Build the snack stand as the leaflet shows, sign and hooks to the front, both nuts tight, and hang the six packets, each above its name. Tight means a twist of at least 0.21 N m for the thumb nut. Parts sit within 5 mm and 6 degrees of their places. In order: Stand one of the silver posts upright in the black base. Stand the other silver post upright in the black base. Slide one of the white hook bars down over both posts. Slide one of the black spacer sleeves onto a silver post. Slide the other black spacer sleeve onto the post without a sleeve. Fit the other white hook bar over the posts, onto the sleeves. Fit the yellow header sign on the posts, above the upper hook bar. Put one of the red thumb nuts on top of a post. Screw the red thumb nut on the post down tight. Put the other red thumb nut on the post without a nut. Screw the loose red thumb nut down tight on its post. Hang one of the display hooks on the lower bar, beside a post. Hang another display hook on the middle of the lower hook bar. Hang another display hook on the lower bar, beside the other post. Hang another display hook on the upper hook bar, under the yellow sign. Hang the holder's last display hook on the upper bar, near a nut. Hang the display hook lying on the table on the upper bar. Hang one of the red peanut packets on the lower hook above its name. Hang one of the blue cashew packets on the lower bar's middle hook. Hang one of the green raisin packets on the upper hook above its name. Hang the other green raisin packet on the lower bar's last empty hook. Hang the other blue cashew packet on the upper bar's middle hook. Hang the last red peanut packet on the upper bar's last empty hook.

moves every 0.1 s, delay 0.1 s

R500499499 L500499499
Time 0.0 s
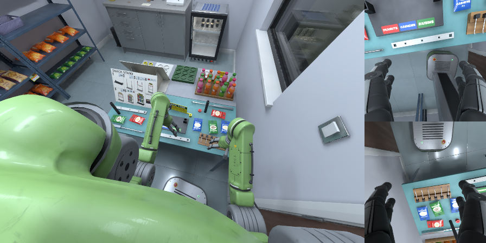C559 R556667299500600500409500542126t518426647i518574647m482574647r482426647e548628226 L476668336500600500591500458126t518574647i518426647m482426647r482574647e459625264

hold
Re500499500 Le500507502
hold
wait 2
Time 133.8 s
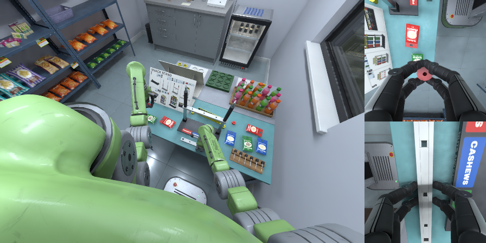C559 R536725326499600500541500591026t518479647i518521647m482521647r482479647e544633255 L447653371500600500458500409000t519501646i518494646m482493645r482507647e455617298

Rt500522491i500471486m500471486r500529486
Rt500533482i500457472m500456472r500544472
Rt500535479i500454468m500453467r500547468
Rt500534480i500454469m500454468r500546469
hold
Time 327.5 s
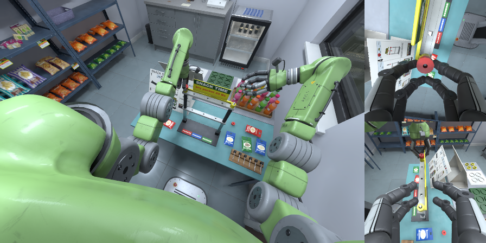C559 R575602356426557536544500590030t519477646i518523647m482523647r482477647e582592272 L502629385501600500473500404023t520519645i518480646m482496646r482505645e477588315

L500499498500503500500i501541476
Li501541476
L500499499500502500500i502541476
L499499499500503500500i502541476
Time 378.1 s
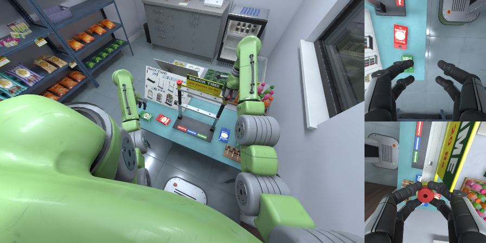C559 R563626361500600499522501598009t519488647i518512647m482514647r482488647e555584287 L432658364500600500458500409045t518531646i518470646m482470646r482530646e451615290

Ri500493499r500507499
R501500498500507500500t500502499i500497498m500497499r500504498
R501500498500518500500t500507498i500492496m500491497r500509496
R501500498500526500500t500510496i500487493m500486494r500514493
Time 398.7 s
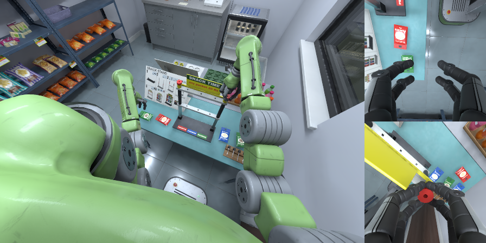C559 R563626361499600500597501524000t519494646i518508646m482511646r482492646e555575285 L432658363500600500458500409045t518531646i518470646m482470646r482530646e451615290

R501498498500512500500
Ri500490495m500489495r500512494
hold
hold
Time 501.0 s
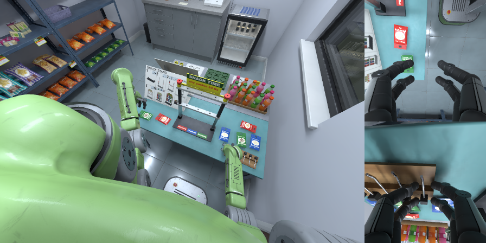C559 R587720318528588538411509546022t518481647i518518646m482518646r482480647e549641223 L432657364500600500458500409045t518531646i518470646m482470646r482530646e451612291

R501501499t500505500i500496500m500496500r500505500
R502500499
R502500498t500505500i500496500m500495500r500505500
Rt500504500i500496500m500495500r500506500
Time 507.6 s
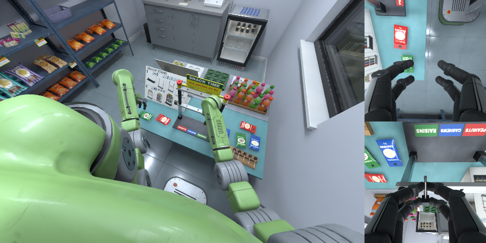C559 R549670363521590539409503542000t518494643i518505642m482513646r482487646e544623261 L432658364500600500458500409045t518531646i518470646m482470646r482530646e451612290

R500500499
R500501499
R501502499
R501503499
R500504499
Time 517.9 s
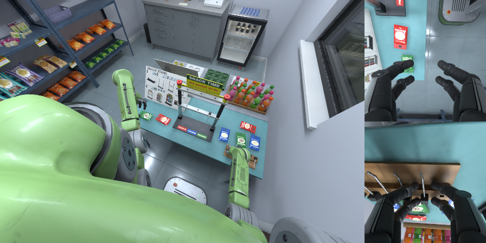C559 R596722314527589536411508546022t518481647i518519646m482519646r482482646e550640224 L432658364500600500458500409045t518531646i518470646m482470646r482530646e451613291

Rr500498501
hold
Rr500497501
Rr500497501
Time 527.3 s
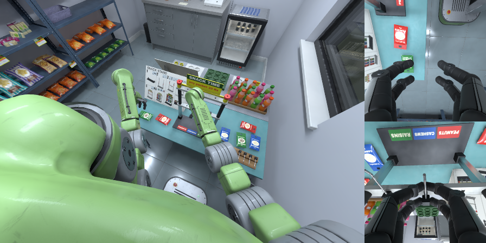C559 R529672373519592534411502545000t518494643i518505642m482514646r482488646e535614275 L433658364500600500458500409045t518531646i518470646m482470646r482530646e452612290

R501504498
R501503499
R501503498
R501502498
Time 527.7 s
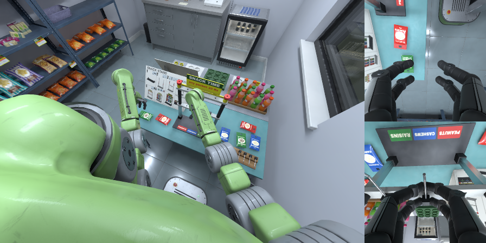C559 R529674373519592534411502545000t518494643i518505642m482514646r482488646e535614275 L433658364500600500458500409045t518531646i518470646m482470646r482530646e452612290

R501502498
R501501498
R500501498
hold
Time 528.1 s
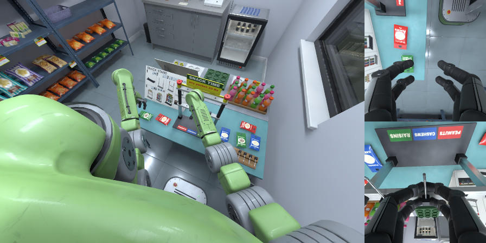C559 R529675373519592534411502545000t518494643i518505642m482514646r482488646e535614275 L433658364500600500458500409045t518531646i518470646m482470646r482530646e452612290

Rm500476488
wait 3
R501500499
R501501499
hold
R501502498
hold
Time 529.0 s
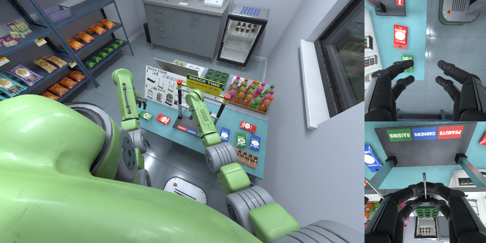C559 R529675373519592535411502545000t518494643i518505642m482514646r482488646e535614276 L433658364500600500458500409045t518531646i518470646m482470646r482530646e452612290

R501503498i500486492
Rt500510495m500475488
hold
Ri500485492
hold
R501502498t500508496i500488494m500478490r500523489
R501501498t500500499i500498499m500488495r500511495
R500498497t500491503i500510503m500501500r500498500
R500493495t500488503i500514504m500505501r500493501
R499488493m500505501r500493501
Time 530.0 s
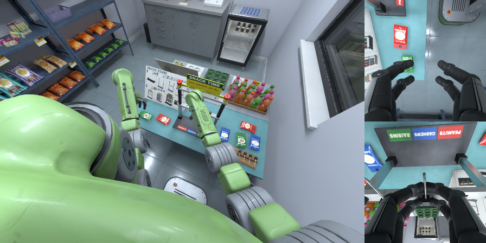C559 R529675373519592535411502545000t518491644i518506643m482515646r482487646e535615275 L433658364500600500458500409045t518531646i518470646m482470646r482530646e452612290

R497484490m500504501r500494500
R496484488m500501501r500498500
R495483489
R496486491m500499500
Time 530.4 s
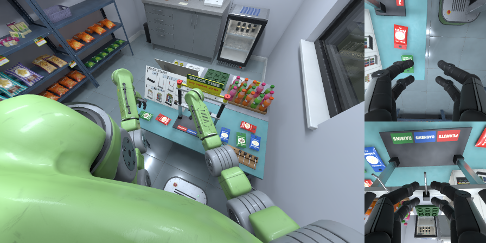C559 R528669369519592535411502545021t518481646i518518646m482520647r482480647e535615272 L433657364500600500458500409045t518531646i518470646m482470646r482530646e452612290

R497491492
R499496494
R500498497
hold
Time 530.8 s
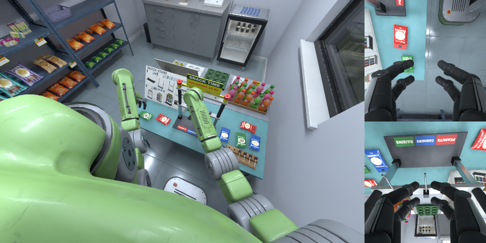C559 R526666367519592535411502545021t518481646i518519646m482519647r482481647e535615270 L433658364500600500458500409045t518531646i518470646m482470646r482530646e452612290

hold
R506498488
R512497478
R520498468
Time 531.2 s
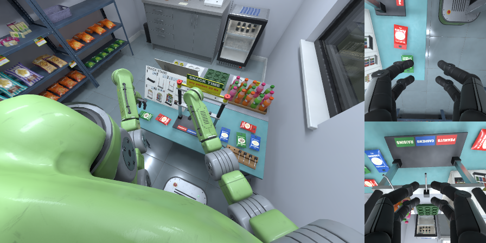C559 R527665365519592535411502545021t518481646i518519646m482519647r482481647e535616268 L433658364500600500458500409045t518531646i518470646m482470646r482530646e452612290

R527498463
R531501460
R533504462
R534507466
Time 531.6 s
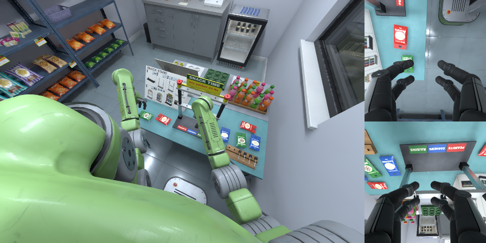C559 R536665351519592535411501545021t518481646i518519646m482519647r482481647e541622254 L433657364500600500458500409045t518531646i518470646m482470646r482530646e452612290

R536510470500501499500
R537514473500501498500
R537517474
R539518475501500498500
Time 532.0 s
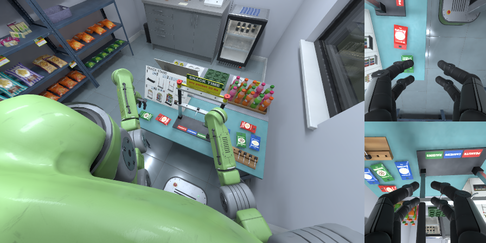C559 R550669338520591535411502545021t518481646i518519646m482519647r482481647e546627240 L432658364500600500458500409045t518531646i518470646m482470646r482530646e451612291

R540519476501500497500
R539520478501501497500
R537521479501501497500
R537523479
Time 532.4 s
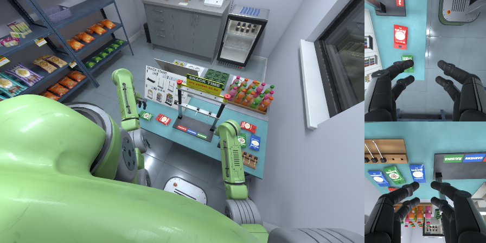C559 R567677328522591536411504545021t518481646i518519646m482519647r482481647e548630229 L432657364500600500458500409045t518531646i518470646m482470646r482530646e451612291

R538524479501500498500
R539525479502500497500
R538525480502501497500
R535526481501501498500
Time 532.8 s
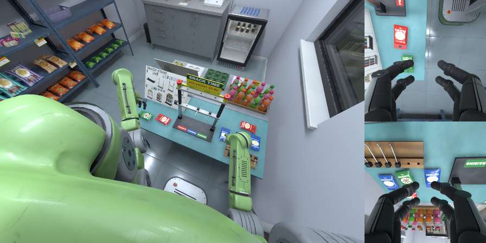C559 R582687319525589537411506545021t518481646i518519646m482519647r482481647e548633221 L432658364500600500458500409045t518531646i518470646m482470646r482530646e451612291

R531527482501501498500
R527531485
R522535488
R518536491500500499500
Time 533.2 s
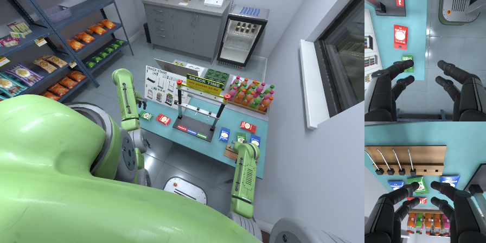C559 R596699312527588538412507546021t518481646i518519646m482519647r482481647e547636218 L432657364500600500458500409045t518531646i518470646m482470646r482530646e451612291

R514535492
R509527494
R506518495
R503508497
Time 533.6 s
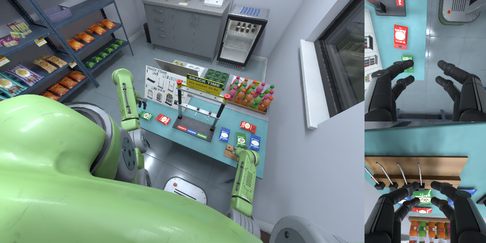C559 R602713309527588538412508546021t518481646i518519646m482519647r482481647e547638220 L432658364500600500458500409045t518531646i518470646m482470646r482530646e451612291

R501502499
hold
hold
hold
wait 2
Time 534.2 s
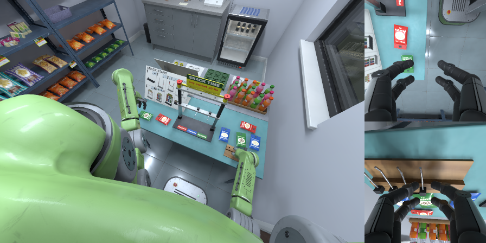C559 R603716308528588538412508546021t518481646i518519646m482519647r482481647e548639220 L432658364500600500458500409045t518531646i518470646m482470646r482530646e451612291

R500500500
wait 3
R500501499
R502503499
R503505499
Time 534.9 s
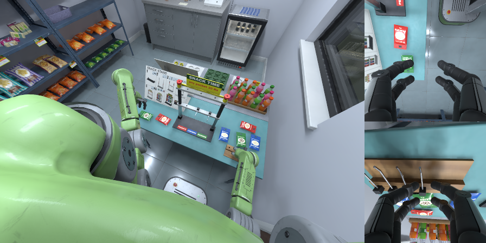C559 R603716309528588538412508546021t518481646i518519646m482519647r482481647e548639220 L432658364500600500458500409045t518531646i518470646m482470646r482530646e451612291

R503505499
R502505500
R502505500
R502505499
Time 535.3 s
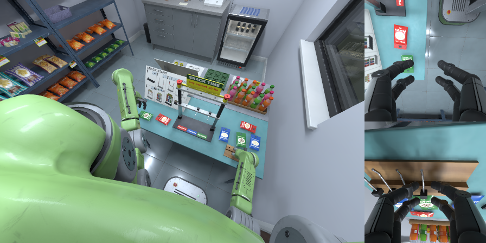C559 R604718309528588538412508546021t518481646i518519646m482519647r482481647e549639221 L432657364500600500458500409045t518531646i518470646m482470646r482530646e451612291

R502505499
R501505499
R501505499
R501504499
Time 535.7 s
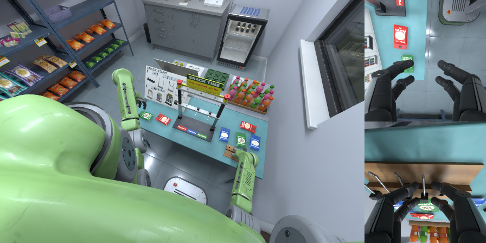C559 R604721309528588538412508546021t518481646i518519646m482519647r482481647e549639222 L432657364500600500458500409045t518531646i518470646m482470646r482530646e451612291

R501504498
hold
R500500499500500500500
Rr500497501
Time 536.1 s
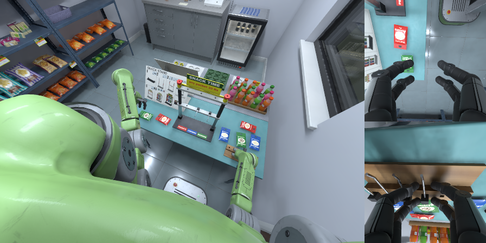C559 R605721309528588538412508546021t518481646i518518646m482519647r482483646e550640223 L433658364500600500458500409045t518531646i518470646m482470646r482530646e452612291

R501500499
Ri500501501
Rr500497501
hold
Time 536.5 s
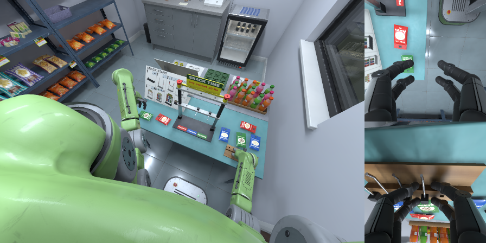C559 R605721309528588538412508546021t518481646i518519646m482519647r482482646e549640223 L432658364500600500458500409045t518531646i518470646m482470646r482530646e451612291

hold
R501500499t500502500i500498500m500497499r500501500
R502500498t500504500i500495500m500494500r500505500
Rt500504500
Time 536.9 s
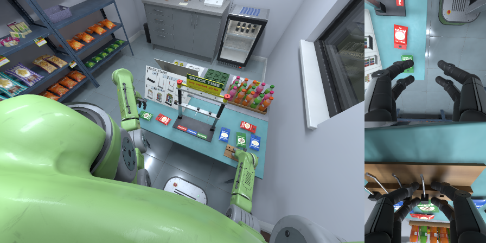C559 R605721309528588538412508546021t518482646i518518647m482518647r482482647e549640223 L432658364500600500458500409045t518531646i518470646m482470646r482530646e451612291

Rt500504500i500495500m500495500r500505500
Rt500501500i500497499m500496499r500503499
Rt500507497i500488495m500486494r500513495
Rt500514493i500478489m500476488r500523488
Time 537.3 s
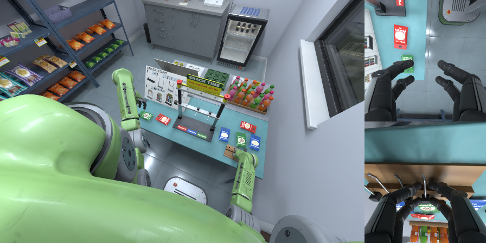C559 R605721309528588538412508546011t518486646i518513647m482515647r482486647e549640223 L432657364500600500458500409045t518531646i518470646m482470646r482530646e451612291

Rt500517491i500476486m500471484r500528485
Rt500512494i500483490m500472485
Rr500526486
Rm500472485r500527485
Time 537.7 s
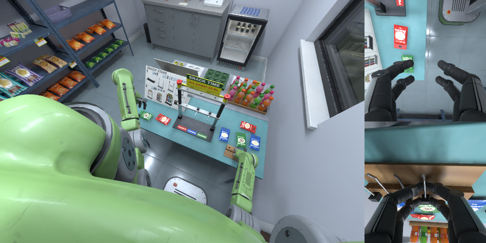C559 R605721309528588538412508546000t518493643i518503642m482513646r482487646e549640223 L432658364500600500458500409045t518531646i518470646m482470646r482530646e451612291

hold
hold
R500498499
R500496499r500527486
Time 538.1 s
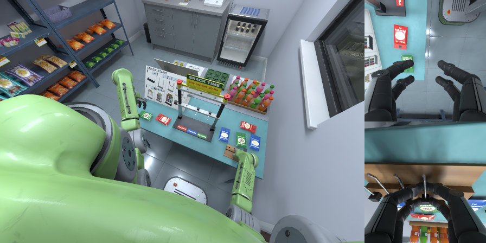C559 R605721309528588538412508546000t518493643i518503642m482513646r482487646e549640223 L432657364500600500458500409045t518531646i518470646m482470646r482530646e451612291

R500495499
R500494500
R500494500
R500493500
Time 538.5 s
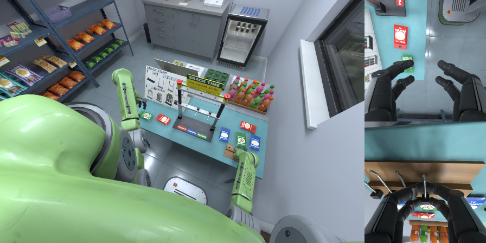C559 R605719309528588538412508546000t518493643i518503642m482513646r482487646e549639222 L432657364500600500458500409045t518531646i518470646m482470646r482530646e451612291

R500494499
R500494499
R500495499
R499494499
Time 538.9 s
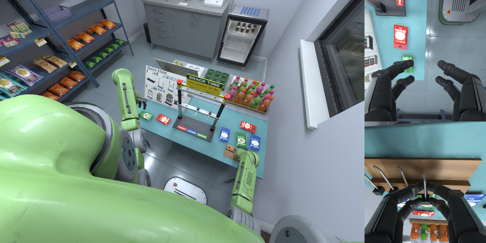C559 R605717309528588538412508546000t518493643i518503642m482513646r482487646e549639222 L432657364500600500458500409045t518531646i518470646m482470646r482530646e451612291

R499494499
R499495499
R500496499
hold
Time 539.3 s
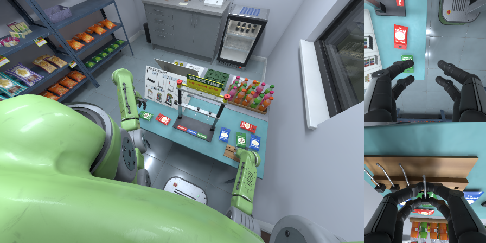C559 R605715309528588538412508546000t518493643i518503642m482513646r482487646e548639221 L432657364500600500458500409045t518531646i518470646m482470646r482530646e451612291

hold
hold
R494491502
R487482505
R479473509500499501500
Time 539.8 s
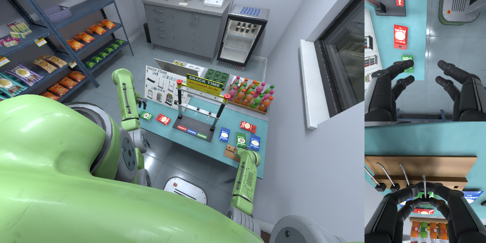C559 R604713309528588538412508546000t518493643i518503642m482513646r482487646e548638221 L432657364500600500458500409045t518531646i518470646m482470646r482530646e451612291

R473468512500499502500
R471466513501499502500
R471466513
R471465512500499502500
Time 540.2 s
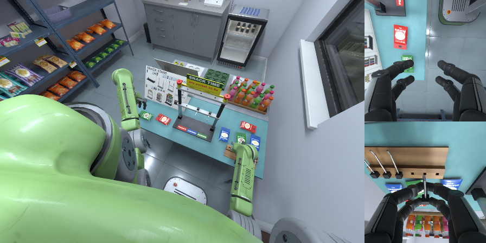C559 R594701314527588539411507546000t518493643i518503642m482513646r482487646e547636219 L432658364500600500458500409045t518531646i518470646m482470646r482530646e451612291

R471465511500499502500
R470466512500499502500
R468468514
R467470516500500502500
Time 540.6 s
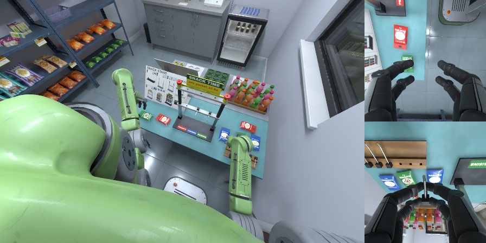C559 R581687320525589539411505545000t518493643i518503642m482513646r482487646e548633220 L432658364500600500458500409045t518531646i518470646m482470646r482530646e451612291

R466473518
R465476520
R465479521
R464479523
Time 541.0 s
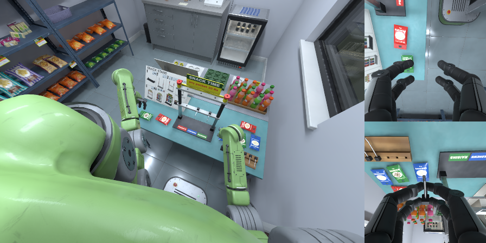C559 R567675328524589539411504545000t518493643i518503642m482513646r482487646e548630226 L432658364500600500458500409045t518531646i518470646m482470646r482530646e451612291

R463479523
R464480524
R467483524
R467487524
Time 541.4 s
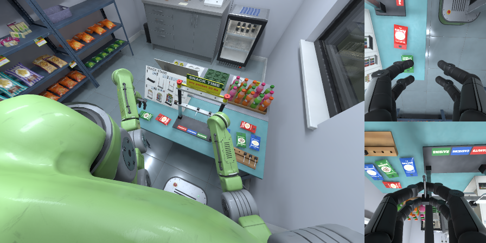C559 R552667339524589539411504545000t518493643i518503642m482513646r482487646e546627238 L432658364500600500458500409045t518531646i518470646m482470646r482530646e451612291

R466491523
R464495525
R463499527
R462502527
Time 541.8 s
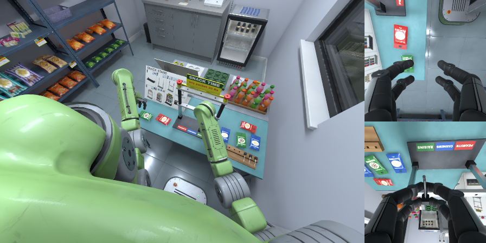C559 R538663350524589539411504545000t518493643i518503642m482513646r482487646e540622251 L432658364500600500458500409045t518531646i518470646m482470646r482530646e451612291

R463503526501499501500
R464503525
R465502524
R469503526
